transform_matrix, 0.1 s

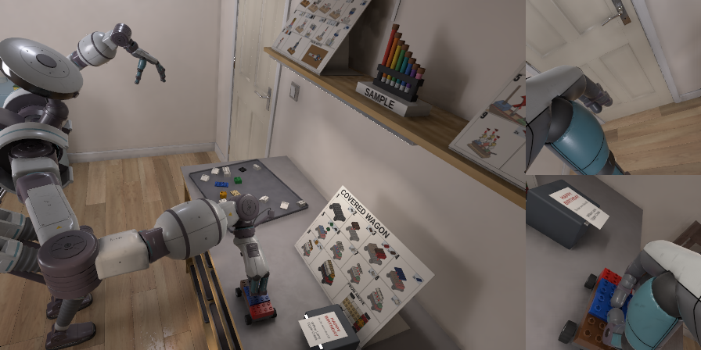R 625 -759 62, 0 -5 -100, -17 -98 5, 0, tips 24 46 133, 28 69 134, 9 54 93. L 599 481 329, 0 0 -100, -98 -18 0, 119, tips 21 14 152, 30 -130 154, 6 -130 154. Camera 269 -1279 866, 46 71 -53, 87 -47 11
right matrix: 0.985 -0.172 -0.003 0.625 -0.172 -0.984 -0.053 -0.759 0.006 0.053 -0.999 0.062; gripper: 0.000; thumb: 0.024 0.046 0.133; index: 0.028 0.069 0.134; middle: 0.009 0.054 0.093
left matrix: 0.176 -0.984 0.001 0.599 -0.984 -0.176 0.000 0.481 0.001 -0.001 -1.000 0.329; gripper: 0.119; thumb: 0.021 0.014 0.152; index: 0.030 -0.130 0.154; middle: 0.006 -0.130 0.154

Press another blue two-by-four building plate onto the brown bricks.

right matrix: 0.985 -0.170 -0.006 0.626 -0.170 -0.984 -0.050 -0.760 0.003 0.051 -0.999 0.051; gripper: 0.001; index: 0.027 0.071 0.135
left matrix: 0.176 -0.984 0.000 0.600 -0.984 -0.176 0.000 0.481 0.000 0.000 -1.000 0.329
